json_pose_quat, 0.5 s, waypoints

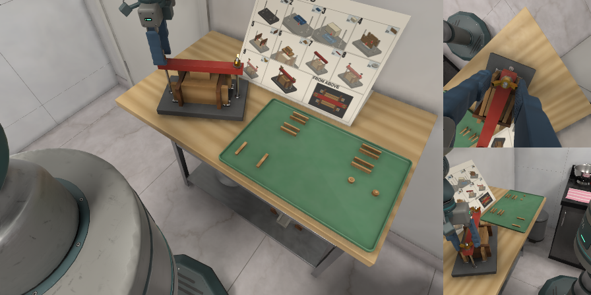R 595 175 964, -1 0 -100, 94 35 -1, 48. Camera 47 -293 1412, 53 29 -80, 43 -90 -5
{"arm": {"position": [0.595, 0.175, 0.964], "rotation": [0.003, -0.569, -0.822, 0.001], "gripper": 0.048}}

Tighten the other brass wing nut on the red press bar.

{"arm": {"position": [0.590, 0.183, 0.963], "rotation": [0.002, -0.407, -0.914, 0.001]}}
